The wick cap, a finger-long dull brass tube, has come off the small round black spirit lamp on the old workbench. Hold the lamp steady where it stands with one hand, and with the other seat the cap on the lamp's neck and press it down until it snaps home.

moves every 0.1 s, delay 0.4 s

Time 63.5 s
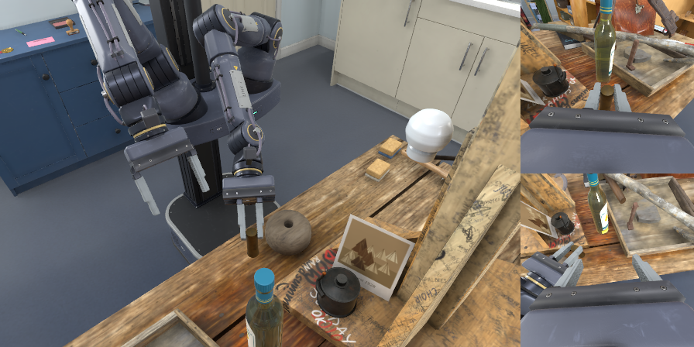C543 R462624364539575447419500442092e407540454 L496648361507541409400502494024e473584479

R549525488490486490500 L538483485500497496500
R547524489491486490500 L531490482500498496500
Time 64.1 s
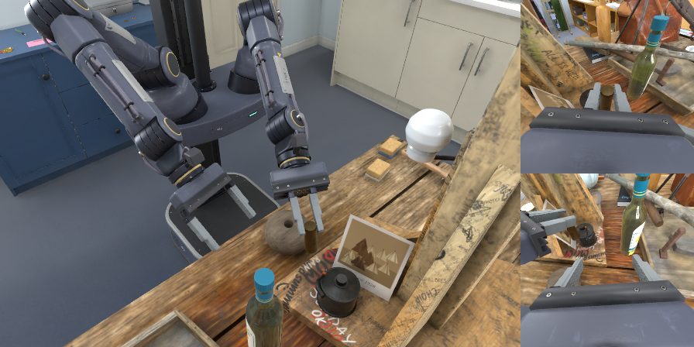C543 R486638357562560449435502424092e401561427 L523635353517541410402512487024e500579476

R538527499498498499500 L507501493
R533524501 L503500498
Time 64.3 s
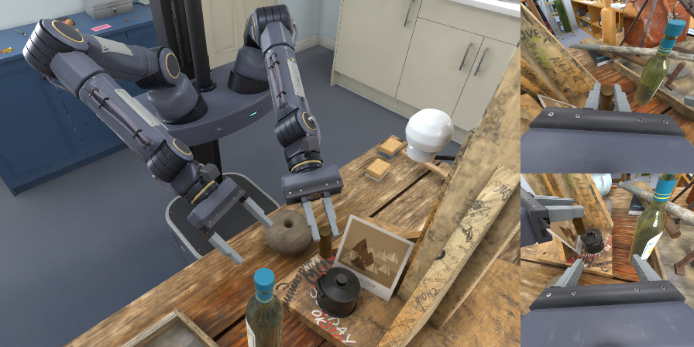C543 R496644354571552453443502418092e399575418 L529633349520541411402515485024e509584474

R528521501 L500500501499500500500
R519515500
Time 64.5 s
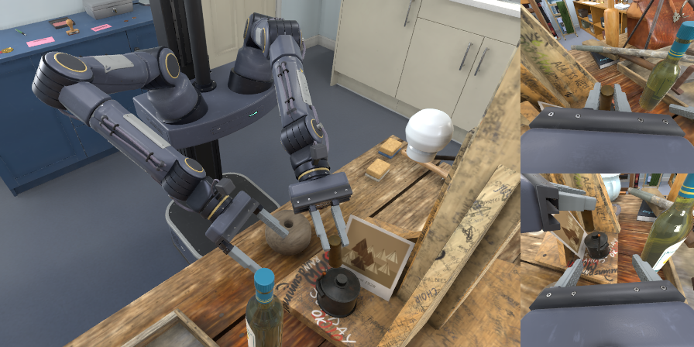C543 R507651352577545456450501413092e401587412 L533634343522540411403517484024e513592472

R513510501
hold
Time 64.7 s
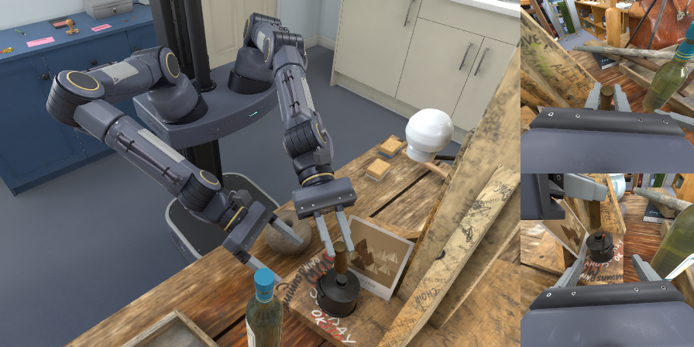C543 R516657351579544457452500412092e407594408 L535634341523540411403518483024e515598471

R502500502
hold
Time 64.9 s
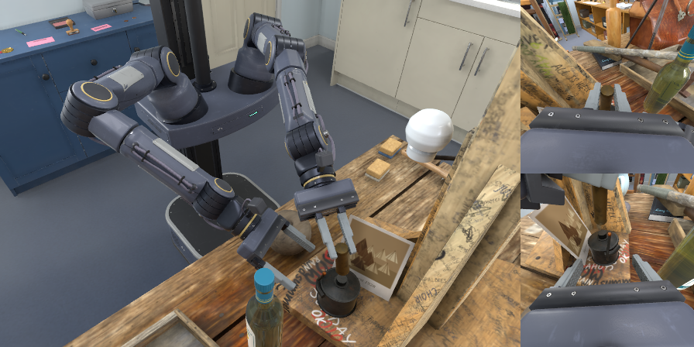C543 R520661351579544457452500412092e413598406 L536635340523540411403518483024e515599470

hold
hold
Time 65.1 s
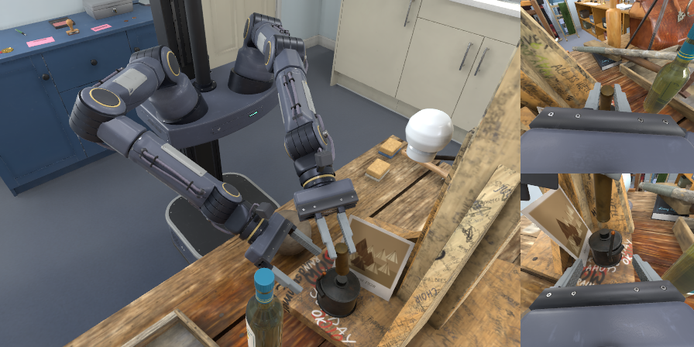C543 R525664351579544457452500412092e416601406 L535635340523540411403518483024e515599470

hold
hold
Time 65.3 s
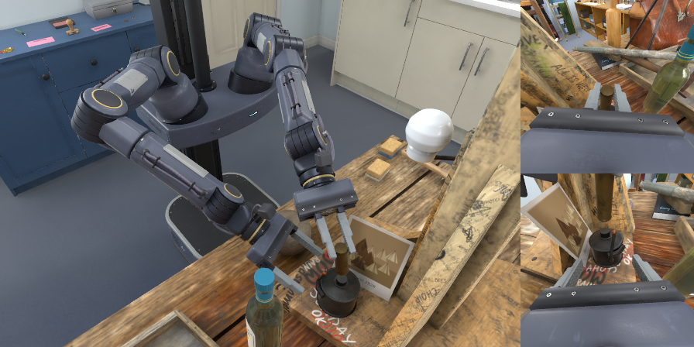C543 R525665351579544457452500412092e416601405 L535635340523540411403518483024e515599470

L500499504
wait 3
R503501499 L499500502
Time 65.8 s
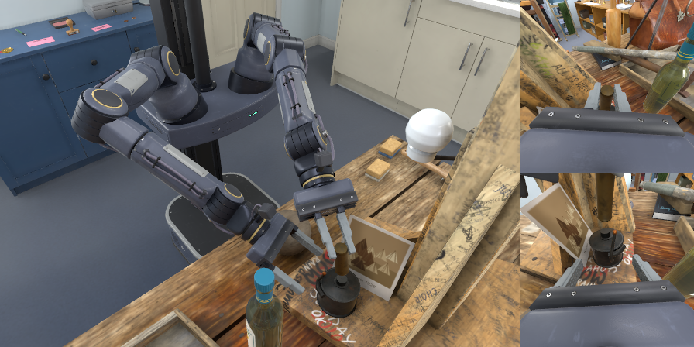C543 R525665351579544457452500412092e416601405 L535635340523540411403518483024e515599470

R508504496 L499502502
R515508493 L500505501501499500500
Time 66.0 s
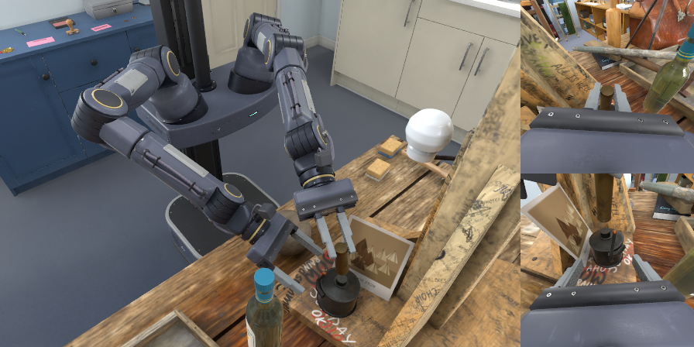C543 R525665351579544457452500412092e416601405 L535635341523540411403518483024e515598470

R520512490 L500507501
R522512490 L500506502
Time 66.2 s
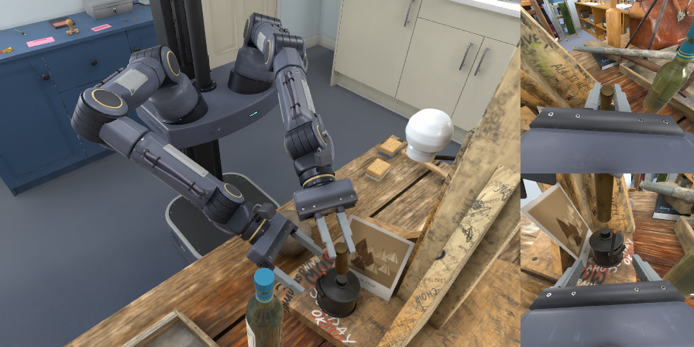C543 R525665351579544457452500412092e416601405 L535635341523540411403518483024e515598470

R521511490 L500502503
R519509491 L500501503
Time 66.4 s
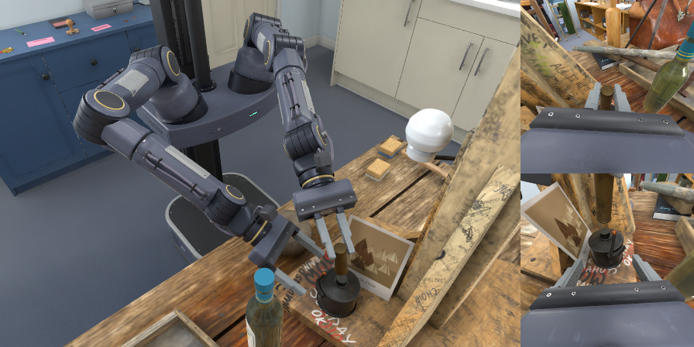C543 R527665350579544457452500412092e418602405 L535635341523540411403518483024e515598470

R515507492
R510504495
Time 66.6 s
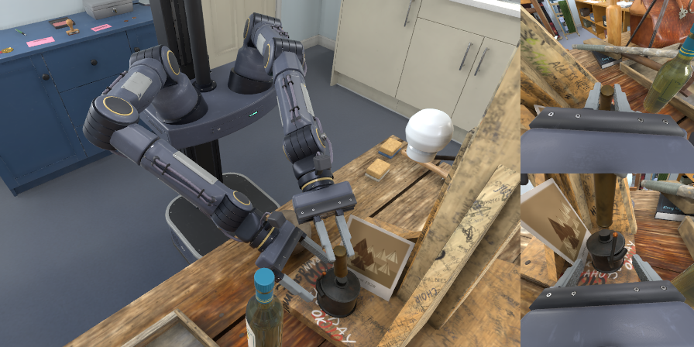C543 R531668348579544457452500412092e422606404 L535637340523541412403518482024e514601470

R506502498
hold
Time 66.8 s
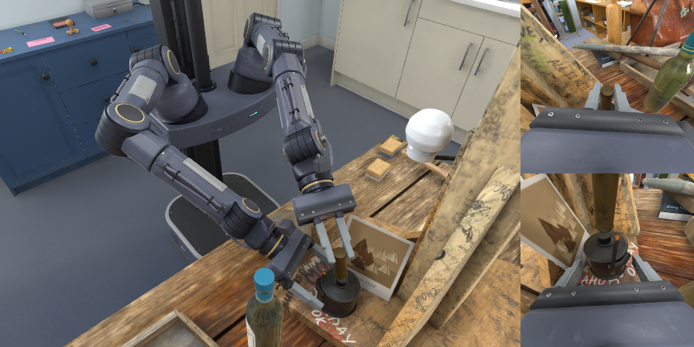C543 R536671345579544457452500412092e427610404 L535638340524541412403518482024e514601470

hold
hold
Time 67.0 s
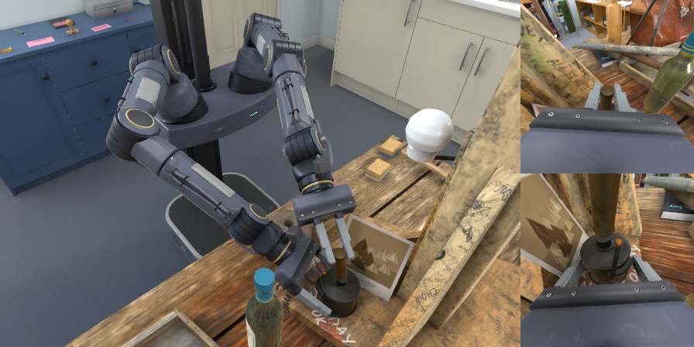C543 R539673343579544457452500412092e431613404 L535638340524541412403518482024e514601470

R500499501500500499482
hold
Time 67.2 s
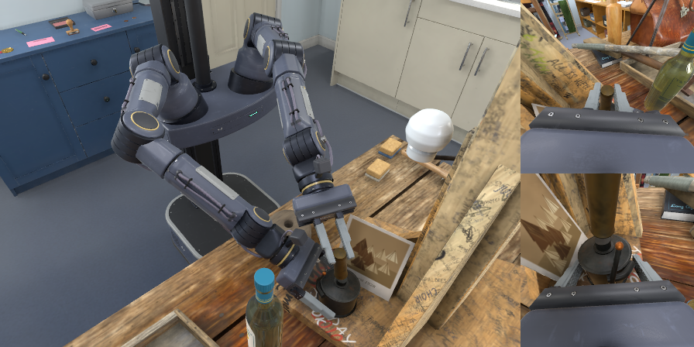C543 R540673342579544457452500412092e433614404 L535638340524541412403518482024e514601470

hold
hold
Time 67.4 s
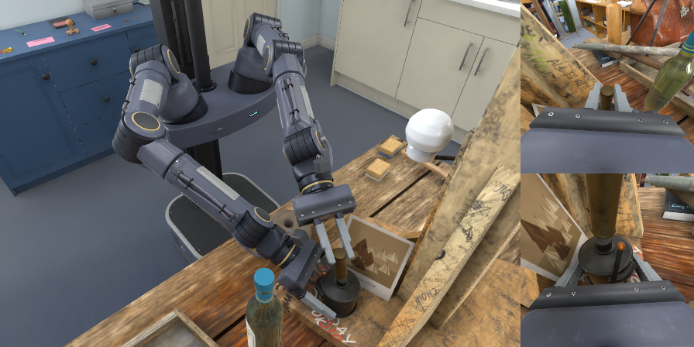C543 R541674342579544457452500412092e433614404 L535638340524540412403518482024e514601470

hold
hold
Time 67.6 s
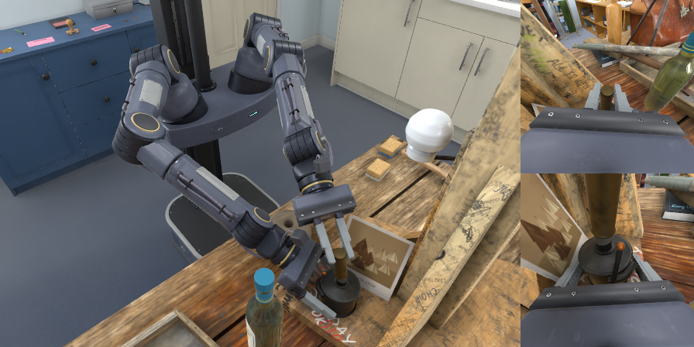C543 R541674342579544457452501412090e433615404 L535638340524540412403518482024e514601470

hold
R500500501
